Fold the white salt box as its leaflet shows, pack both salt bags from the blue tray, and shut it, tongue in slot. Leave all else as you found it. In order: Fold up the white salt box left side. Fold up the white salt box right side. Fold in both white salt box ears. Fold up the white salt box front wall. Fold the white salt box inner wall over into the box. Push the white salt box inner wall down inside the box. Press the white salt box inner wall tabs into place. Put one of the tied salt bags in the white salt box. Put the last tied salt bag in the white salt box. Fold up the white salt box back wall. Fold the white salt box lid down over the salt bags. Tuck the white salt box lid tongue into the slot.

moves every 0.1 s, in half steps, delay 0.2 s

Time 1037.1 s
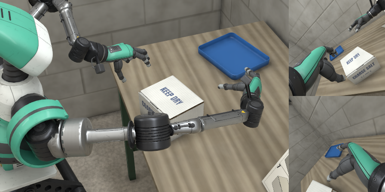C541 R562760561447532579582496557096t515487623i524606624m506606625r490541566l479539559e493731475 L478752569536592516416539462082t515501624i523405626m506404625r490459566l479461560e405711630

hold
L498500501500500500500
hold
hold
hold
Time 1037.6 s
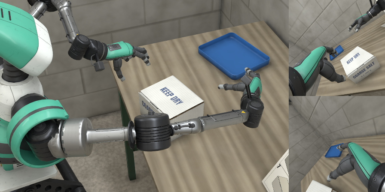C541 R562760561447532579582496557096t515487623i524606624m506606625r490541566l479539559e493731475 L477751569535593515416538462083t515502624i523404625m506404625r490459566l479461560e404711630

hold
hold
hold
hold
R500500500
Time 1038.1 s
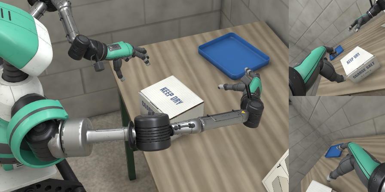C541 R562760561447532579582496557096t515487623i524606624m506606625r490541566l479539559e493731475 L477751569535593515416538462083t515502624i523404625m506404625r490459566l479461560e404710630

hold
hold
